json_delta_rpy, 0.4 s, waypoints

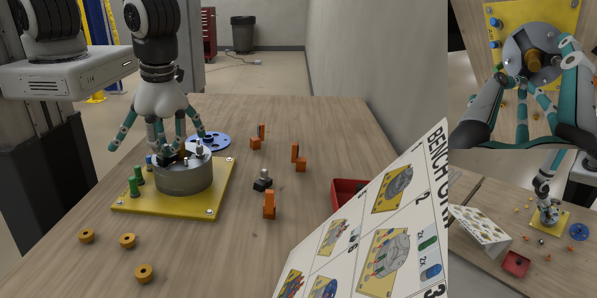R 389 -179 114, -10 10 -99, 55 -83 -14, 8, tips 0 -12 146, 89 -28 145, 8 10 146, -6 9 146, -97 -31 142. Base. Camera 626 -697 392, -19 87 -46, 98 20 -4

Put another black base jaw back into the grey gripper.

{"arm": {"position": {"x": 3.7, "y": -2.2, "z": -3.9}, "rotation": {"roll": 0.0, "pitch": 0.0, "yaw": -0.1}, "grip": 0.00, "thumb": {"thumb_x": 0.0, "thumb_y": 14.7, "thumb_z": -9.0}, "index": {"index_x": 0.1, "index_y": 0.1, "index_z": -0.1}, "middle": {"middle_x": -10.1, "middle_y": -13.0, "middle_z": -10.0}, "ring": {"ring_x": 10.0, "ring_y": -8.0, "ring_z": -7.0}, "little": {"little_x": -3.3, "little_y": -1.2, "little_z": -2.3}}}
